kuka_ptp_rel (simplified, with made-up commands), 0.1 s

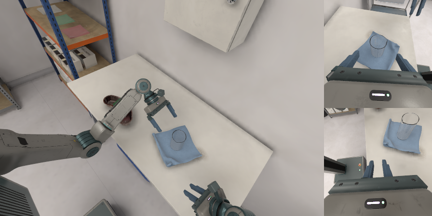R joints 22 20 108 72 -110 -54, 533 -203 126, 3 71 -71, 100 -5 0, 24. L joints 39 0 81 53 -104 -64, 684 72 136, 7 -78 -62, -100 -9 -1, 108. Torso joints 814. Camera 312 -197 793, 49 41 -77, 71 -70 8

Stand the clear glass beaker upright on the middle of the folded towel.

L: PTP_REL {A1 0.47, A2 0.77, A3 0.34, A4 0.94, A5 -0.55, A6 0.65}
